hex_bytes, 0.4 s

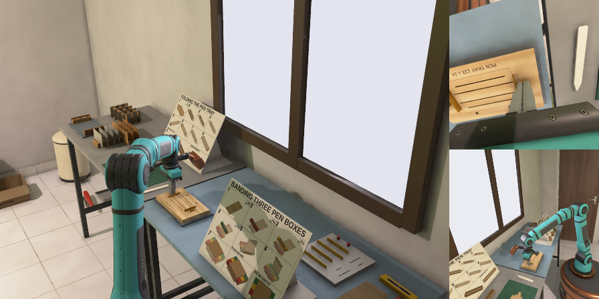R -246 1072 1836, 0 100 0, -56 0 83, 1. Base. Camera 1115, -1 43 90, 100 2 0

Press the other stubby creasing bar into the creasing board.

7FD80979C7F77FB800E21800800800
